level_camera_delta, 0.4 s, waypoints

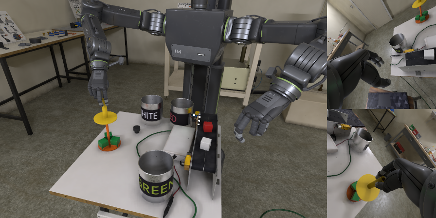R -212 339 658, -1 100 0, 10 0 -99, 8, tips 13 27 104, 21 45 106, 4 50 105, -9 36 47, -18 35 43. L 220 294 406, 0 100 0, 93 0 36, 44, tips 13 -11 104, 20 -68 106, 5 -68 105, -8 -34 55, -19 -34 49. Base. Camera 1196, 1 48 88, 100 -2 0

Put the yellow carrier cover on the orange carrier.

R500507499500500500492t502514495i498493497m500491496r500500500l501499501 L500500500500500500501t500501500i500500500r500500500l500500500 B500500500
